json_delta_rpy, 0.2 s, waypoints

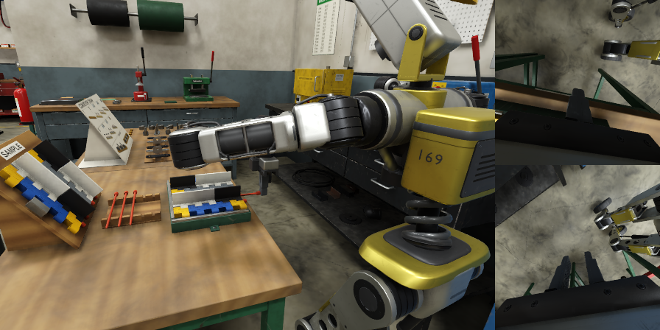R 291 -215 153, 0 0 -100, -91 41 0, 28. L 327 220 42, 0 0 -100, -99 13 0, 0. Base. Camera -355 612 412, 85 -41 -34, -43 -90 2

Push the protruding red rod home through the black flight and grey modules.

{"left": {"position": {"x": 1.3, "y": 6.1, "z": 0.0}}, "base": {"forward": 0.2, "left": 0.1, "turn_left": 0.0}}
